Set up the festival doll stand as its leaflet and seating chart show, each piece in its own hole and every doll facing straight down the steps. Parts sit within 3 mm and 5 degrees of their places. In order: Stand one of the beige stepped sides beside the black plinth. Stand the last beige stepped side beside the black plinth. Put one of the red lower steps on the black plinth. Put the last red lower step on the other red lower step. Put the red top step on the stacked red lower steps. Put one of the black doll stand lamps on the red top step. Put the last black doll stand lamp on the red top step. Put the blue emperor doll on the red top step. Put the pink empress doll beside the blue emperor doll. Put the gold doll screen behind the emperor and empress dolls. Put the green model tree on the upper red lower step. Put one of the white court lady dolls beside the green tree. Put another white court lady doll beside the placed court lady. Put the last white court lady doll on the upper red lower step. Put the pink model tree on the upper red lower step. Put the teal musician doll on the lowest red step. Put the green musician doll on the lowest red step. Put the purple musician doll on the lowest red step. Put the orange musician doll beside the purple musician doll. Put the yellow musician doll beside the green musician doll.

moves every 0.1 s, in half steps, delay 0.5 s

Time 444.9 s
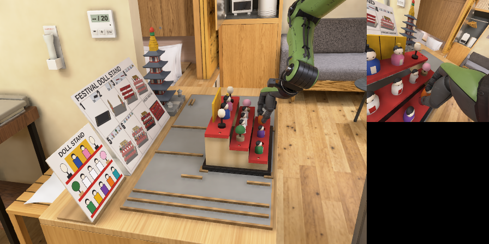C526 R560621495474596504487493599011t515528624i515563625m506544568r490541561e601548528

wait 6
R501500503
hold
hold
hold
R498510499501500498500
R497518498501500496500
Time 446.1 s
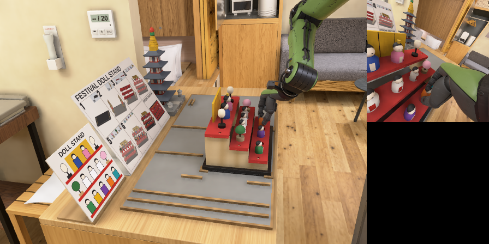C526 R560622495474597504487493599011t515528624i515563625m506544568r490541561e601548528

R497514498
hold
hold
hold
hold
hold
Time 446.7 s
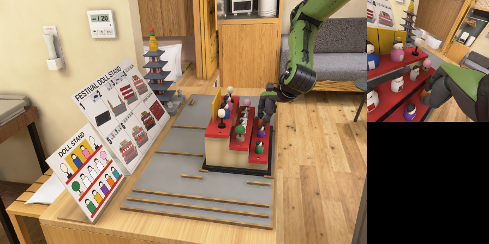C526 R560624495476597504487493599011t515528624i515563625m506544568r490541561e602549527

hold
R498502499501502498500
R498504499
R499506497501500498500
R498506499
R498506499
R500506500500500500500
hold
R501502498500500500500
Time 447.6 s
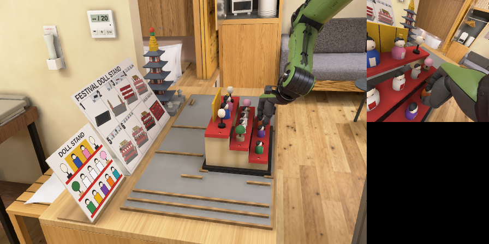C526 R560625495477597505488492599011t515528624i515563625m506544568r490541561e602550527

R501500498
hold
hold
R500502500500500500500t500503500i501497500
R500504500t500501500i500500501
Rt500499500i500501500
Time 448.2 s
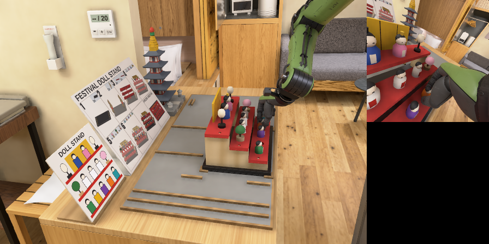C526 R559626494478597504488493599011t515528624i515563625m506544568r490541561e603552526

Rt500497499i499503499
R503492499t500496500i500504499
R506482499501500503500t500496500
R509464497501498506500t500498500i500503500m500500502r500500502
R509452497500498507500m500499503r500499503
R507464497501498506500t501501500m500499504r500499504
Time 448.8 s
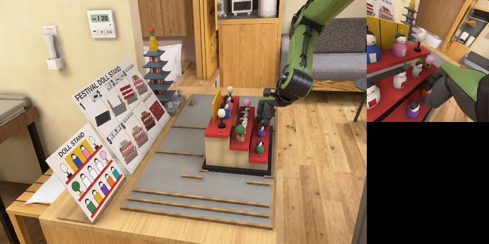C526 R559627495478597504488493599012t515527625i515564626m506544568r490541561e603552526

Rm500500502
R501498498t500501500m500500502r500500502
Rm500501502
hold
hold
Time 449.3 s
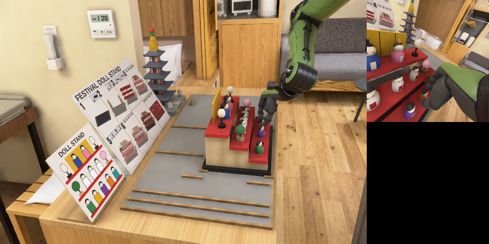C526 R561620494475597504487492599018t515523624i515569625m506543570r490541563e601547528

R500496500
R500484500e500482500
R500470500e500468500
R500464500e503462499
R500472500e501472498
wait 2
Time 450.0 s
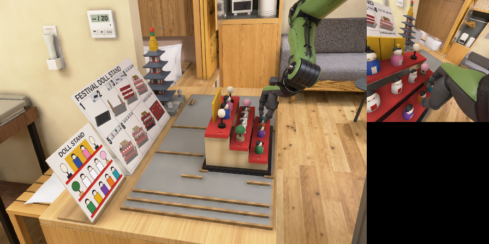C526 R561618494474596505487492599018t515524624i515569625m507544574r490540566e600545529

hold
hold
hold
B494500500
B482500499
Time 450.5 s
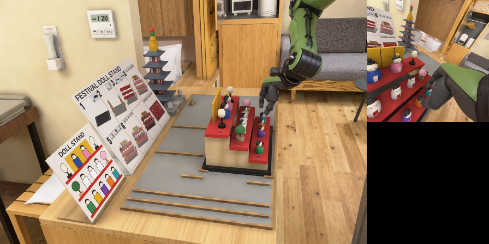C526 R561611494474596505487492599018t515524624i515569625m507544574r490540566e600540529

B466500499
B453500499
B444500500
B442500499
B447500499
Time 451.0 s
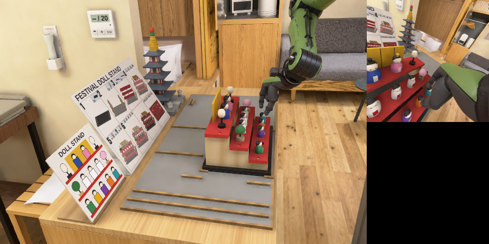C526 R561611494474596505487492599018t515524624i515569625m507544574r490540566e601540529

B458500500
B472500500
hold
hold
hold
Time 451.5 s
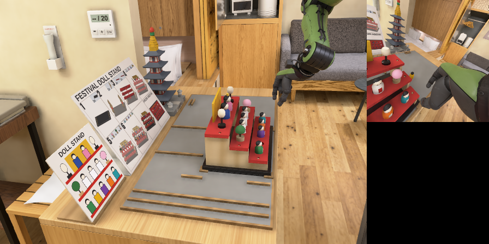C526 R581611514474596504487492599018t515524624i515569625m507544574r490540566e621540550

hold
hold
hold
hold
hold
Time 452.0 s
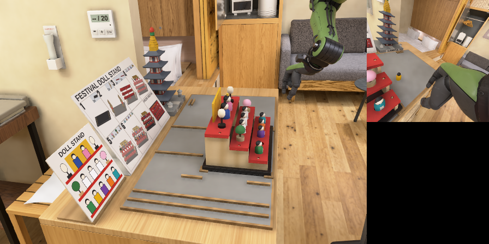C526 R587611521474596504487492599018t515524624i515569625m507544574r490540566e626540556

R496502495500498500500t500499500i500501500
R486506485494488498500t500498500i500502500
R473514472487474498500
R463518455481460496500
R457518439477450494500
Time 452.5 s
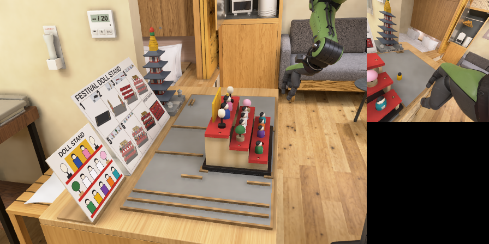C526 R587611521474596505487492599018t515524624i515569625m507544574r490540566e626540555

R457514429477444494500
R460508424476442496500
R468502422476442496500
R477500424478442497500
R485498427479442495500
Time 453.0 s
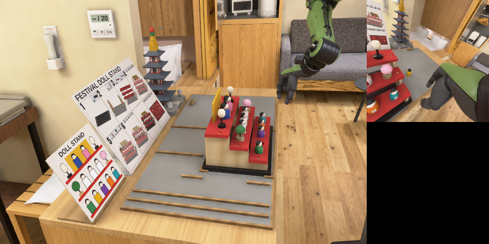C526 R582614515476597492471500596020t515522624i515571625m506544574r490540566e622537556

R490496430480442498500
R495492433481442496500
R500492437482440498500
R504494442481440499500
R506492448481442499500
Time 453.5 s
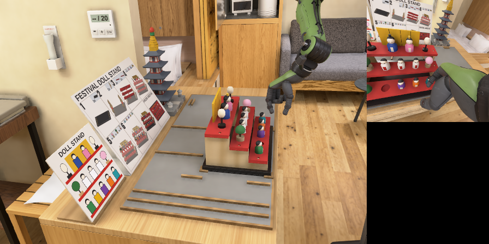C526 R573616495491593465429519568020t515522624i515571625m506544574r490540566e612531556

R511492459483444500500
R512492469484448501500
R510494478484454501500
R508494488487456501500
R508494496489458502500
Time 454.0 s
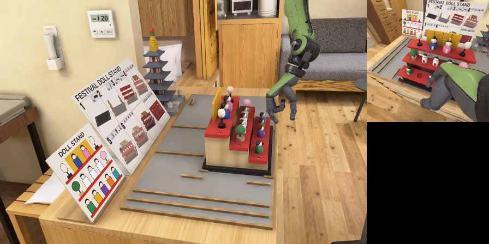C526 R573614476519585451405529513020t515522624i515571625m506544574r490540566e598521554

R504494501489460502500
R500494507488462504500
R498494513488462504500
R493492524487458505500
R487492537487456505500
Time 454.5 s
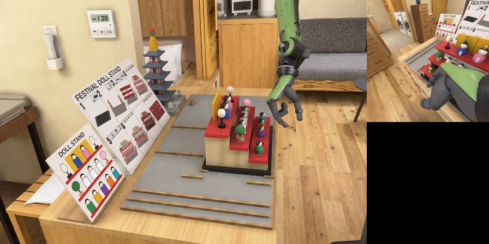C526 R576612470538579452408527472020t515522624i515571625m506544574r490540566e593517551

R475490553485454507500
R468484568484454509500
R457480587485456511500
R451474602487458513500
R449466606488464514500
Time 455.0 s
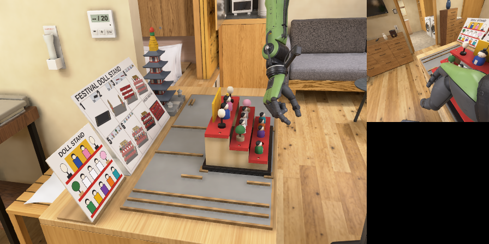C526 R576610474552576461426517435020t515522624i515571625m506544574r490540566e586511547

R446458604488468514500
R451456593491476513500
R471470556495486507500
hold
hold
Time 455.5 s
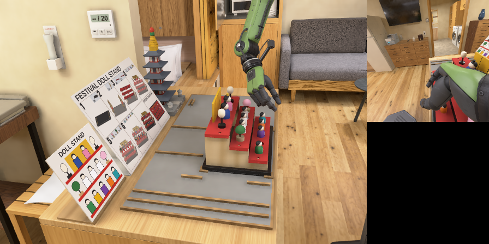C526 R566606496557578473456502410021t515522624i515571625m506544574r490540566e581507544

hold
hold
hold
hold
R493492514499498502500
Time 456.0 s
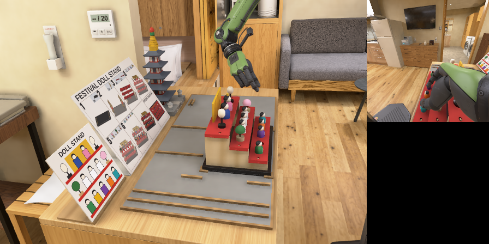C526 R558599511555581477469494405021t515522624i515571625m506544574r490540566e580507543

R483480532497494505500
R474468552496490509500
R472462566496488512500
R472462576497490515500
R476468578499494516500
R482492580504506519500
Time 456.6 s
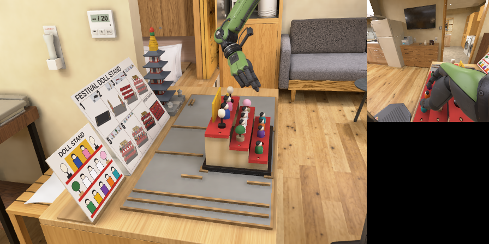C526 R557598513554581477470493405021t515522624i515571625m506544574r490540566e580507543

R488522574510518521500
R491556555514530519500
R496578531516538516500
R499590509515542510500
R499590497517542507500
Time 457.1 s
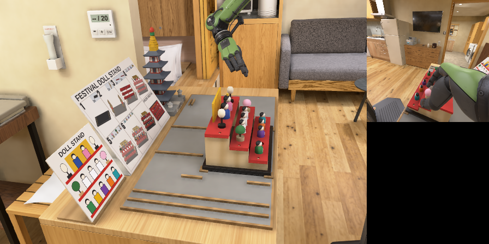C526 R550590529546586479478488403021t515522624i515571625m506544574r490540566e580507543

R502584494515542506500
R505574496514538505500
R507558497509532504500
R507542497508524503500
R504522498
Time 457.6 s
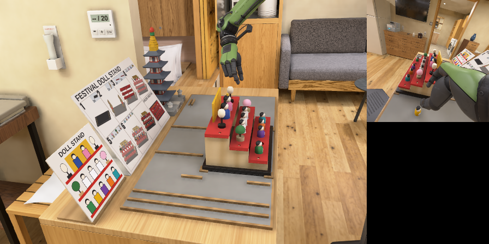C526 R548607541526594480451495413021t515522624i515571625m506544574r490540566e591515551

R501508498
hold
R498500499500500500500
R500500500
R500510500e500510500
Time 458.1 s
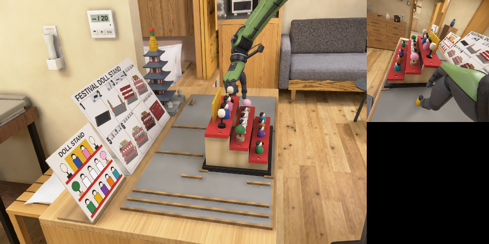C526 R549622540519597482430501429021t515522624i515571625m506544574r490540566e597520553

R501524498e500524500
R500534500e500536500
R499532502e500532500
R499520502e500520500
hold
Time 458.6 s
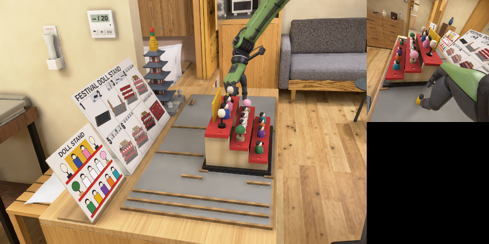C526 R549623540518597483428501430021t515522624i515571625m506544574r490540566e598521553

hold
R499508494504502505500
R497522491509504508500
R500534490511504512500
R505538493513504513500
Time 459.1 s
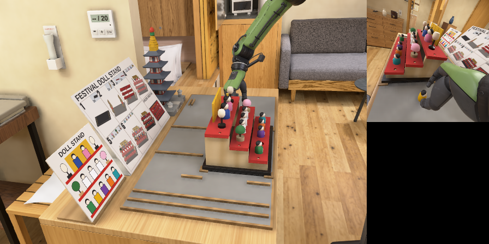C526 R549630540519597483428501430021t515522624i515571625m506544574r490540566e598527553

R505532496511504512500
R505522496509502508500
hold
R501504498
hold
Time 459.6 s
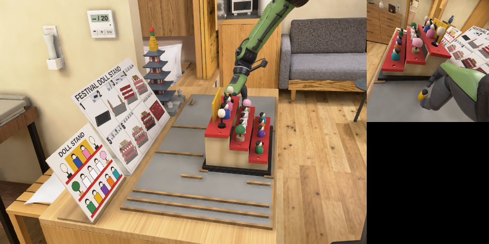C526 R548636539511599489427501432021t515522624i515571625m506544574r490540566e601530554

hold
Rt501505500i500496500
hold
Rt500505500i500495500
Rt500505500i500495500
Ri500495500
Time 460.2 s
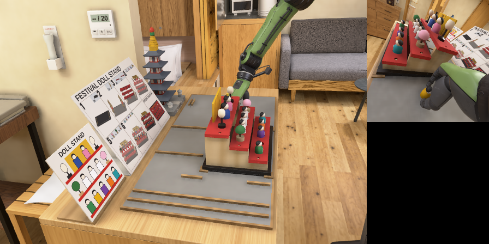C526 R549639538507600493426500433021t515522624i515571625m506544574r490540566e602532554

Rt500504500i500495500
Rt500502499i500497499
Rt500504499i500496499m500500498r500500498
Rt500506498i501494498m500500497r500500497
Rm500500497
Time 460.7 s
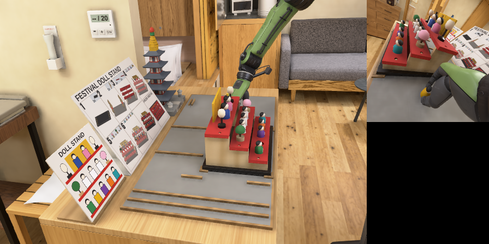C526 R549639538507600493426500433011t515529625i515565626m506544574r490540566e602532554

Rt500506499m500500497r500500497
hold
hold
R500494500
R500482500e502484501
R500468500e502470501
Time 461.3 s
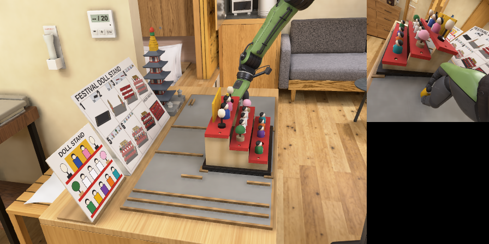C526 R549639539507600493426500433010t515529624i515564625m507544571r490540563e602532554

R501464498i500495499m500500499r499501499e503464499
R501472498e503472499
R501486498e503488499
hold
hold
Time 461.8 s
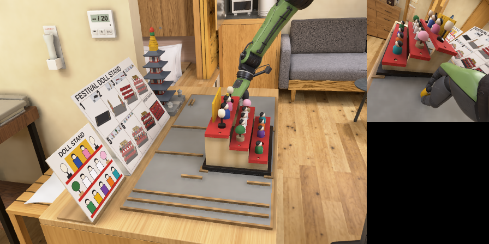C526 R549636539507599493426500433010t515529625i516564625m507544569r490540561e602529554

hold
hold
R470500501501512506500
R438500506503528509500
R407500509504542515500
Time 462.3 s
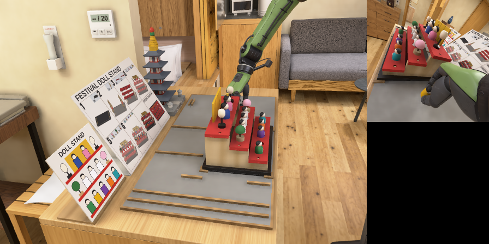C526 R549632538507600493426500433010t515529625i515564625m507544569r489541560e602525554

R392498513504552519500
R388492518501558520500
R396486521499558519500
R403482525498560518500
R410482525495560518500
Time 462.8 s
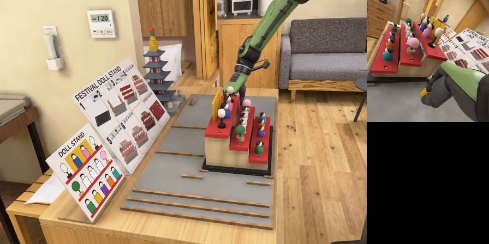C526 R540632539502600494418498443010t515529625i515564625m507544569r489541560e601528552

R416482527493560517500
R424482526491560516500
R434480525490560515500
R443478524488560514500
R451478522485558514500
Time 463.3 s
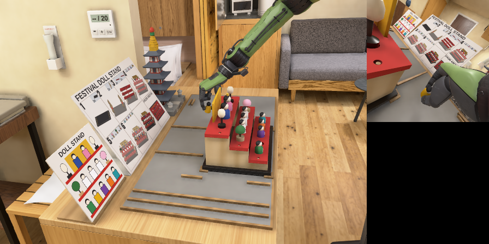C526 R515629544485599496402485484010t515529625i515564625m507544569r489541560e598535547

R456480518485558514500
R464482514485558511500
R472482510483558510500
R481484506483558510500
R487484501482558509500
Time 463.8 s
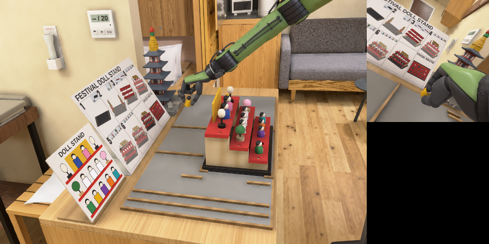C526 R497624551471596500411473537010t515529625i515564625m507544569r489541560e593542538

R493486495482558509500
R501488488481558506500
R506490480481558504500
R511488474481558504500
R515488464482558502500
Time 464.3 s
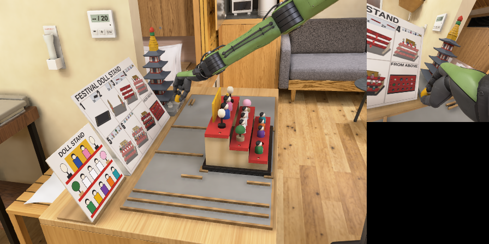C526 R489620555462592504445474580010t515529625i515564625m507544569r489541560e586547526

R519486455480558501500
R523484445480558498500
R527482436481558496500
R530474424481558492500
R533466413482556490500
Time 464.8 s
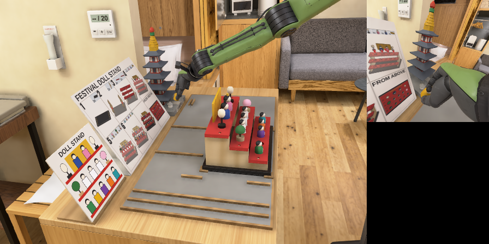C526 R489617550459591509500490600010t515529625i515564625m507544569r489541560e575545511

R534456405482556488500
R539446401482556483500
R540436399485550480500
R539430401488546479500
R537428407490540479500
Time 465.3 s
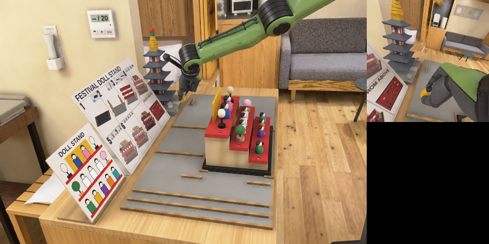C526 R495613536466593512545505589010t515529625i515564625m507544569r489541560e568540500

R536428416490534479500
R531436434492526483500
R523448453495518487500
R515470474497510491500
hold
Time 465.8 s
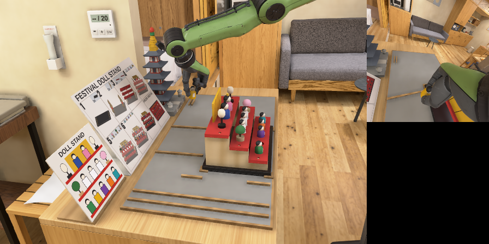C526 R504599511485598510581506558010t515529625i515564625m507544569r489541560e560527486

hold
hold
hold
B494500507
B482500518
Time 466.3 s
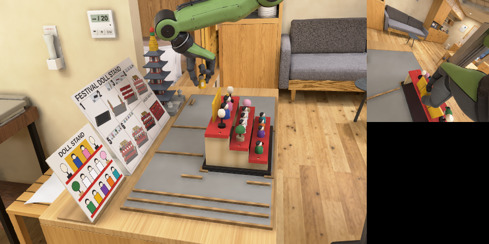C526 R511584495501600506592497539010t515529625i515564625m507544569r489541560e556516480

B469499532
R506496502 B457498544
B447497555
R504496501 B440497561
R500498500 B435496566
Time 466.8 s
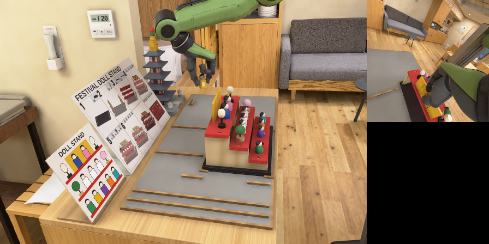C526 R512585493501600506591496541010t515529625i515564625m507544569r489541560e558516479

B433496569
B433496569
B436496565
R500500500 B442497559
B451497550
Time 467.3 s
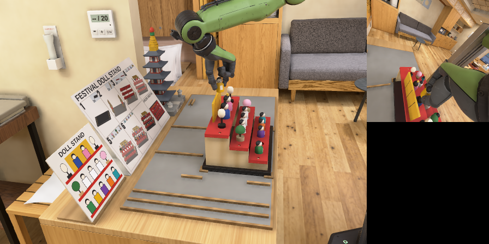C526 R528584481500600506581497558010t515529625i515564625m507544569r489541560e575516476

R497502498 B462498539
R495504497 B474499526
B487499511
R496502499 B496499504
B501499504
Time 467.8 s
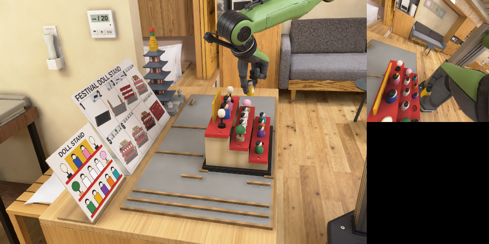C526 R548584471498600506566497575010t515529625i515564625m507544569r489541560e595516476

hold
hold
hold
hold
hold
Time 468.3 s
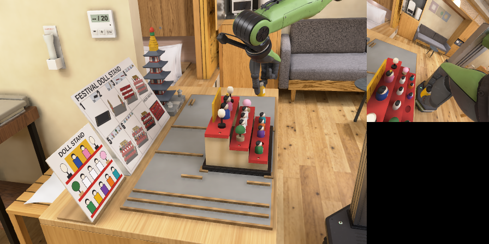C526 R552584470498600506563497578010t515529625i515564625m507544569r489541560e599516478

hold
hold
hold
hold
R502500501 B500500500
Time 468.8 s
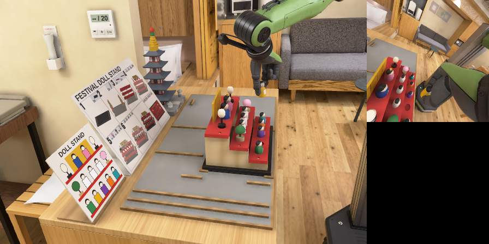C526 R552584469498600506562497578010t515529625i515564625m507544569r489541560e599516476

R500510500e500510500
R500524500e500524500
R500534500e500536500
R498532499e500534500
R500520500
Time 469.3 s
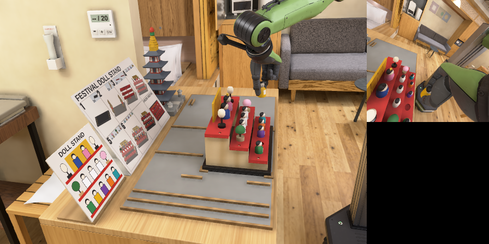C526 R552584469498600506562497578010t515529625i515564625m507544569r489541560e599516476

hold
hold
hold
hold
R494518498501490503500
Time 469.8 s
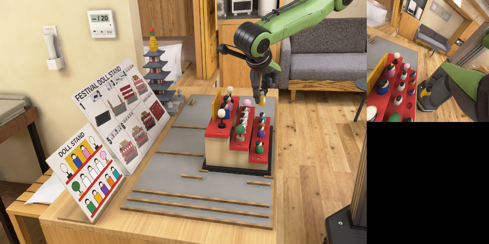C526 R552591469498600506562497578010t515529625i515564625m507544569r489541560e599522476

R488538499501478506500
R486558503503468509500
R488568504503460509500
R494576505503452507500
R502574508504450505500
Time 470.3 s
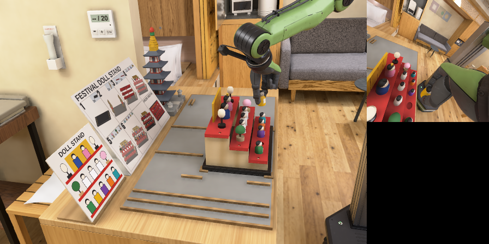C526 R552592469497600506560497580010t515529625i515564625m507544569r489541560e599524477

R511572505503454502500
R518564502501458498500
R519548501501468498500
R516532501501476498500
R509518501501486498500
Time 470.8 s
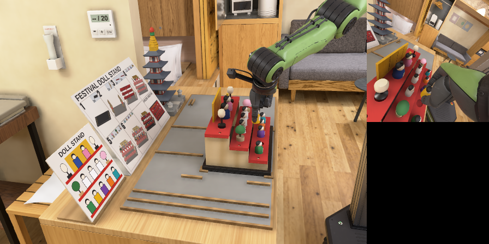C526 R549610470489599506528497596010t515529625i515564625m507544569r489541560e605546484

R504510501
hold
R501500498500500500500
hold
hold
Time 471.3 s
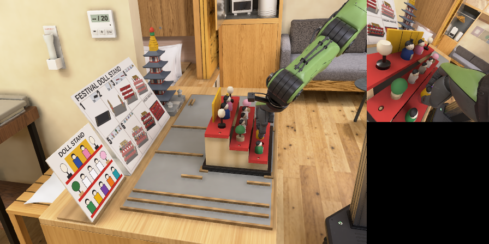C526 R553621471489599505501496600010t515529625i515564625m507544569r489541560e611558492

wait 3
R497512498498500499500
R495522497497500498500
R498518496497500498500
hold
hold
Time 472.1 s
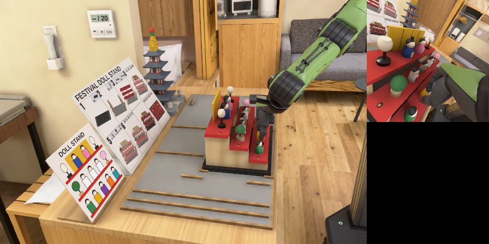C526 R553621471489599504501496600010t515529625i515564625m507544569r489541560e611558492

hold
R502500501
hold
hold
hold
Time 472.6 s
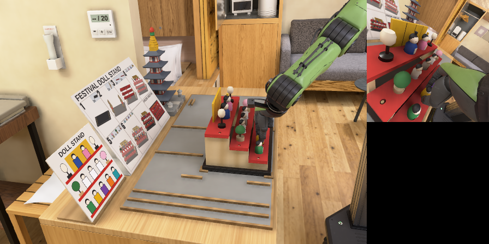C526 R553624470490600502501498600010t515529625i515564625m507544569r489541560e611557489

R500500500
R502502501
R501504503
R499506502
R500506500
R500506500
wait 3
